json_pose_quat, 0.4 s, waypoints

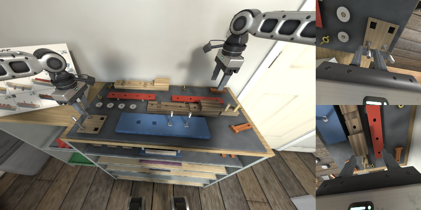R 519 -262 164, 0 0 -100, 100 -7 0, 70. L 441 325 81, -1 0 -100, -100 7 1, 30. Base. Head 0 45. Camera 121 0 421, 71 0 -71, 0 -100 0
{"right": {"position": [0.519, -0.262, 0.164], "rotation": [0.001, -0.731, -0.682, -0.001], "gripper": 0.070}, "left": {"position": [0.441, 0.325, 0.081], "rotation": [0.000, 0.680, -0.733, -0.003], "gripper": 0.030}, "base": [0.000, 0.000, 0.000], "head": [-0.001, 0.786]}

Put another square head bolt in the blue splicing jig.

{"right": {"rotation": [0.002, -0.729, -0.685, 0.000]}, "left": {"position": [0.441, 0.326, 0.081], "gripper": 0.000}, "base": [0.000, 0.000, -0.001]}
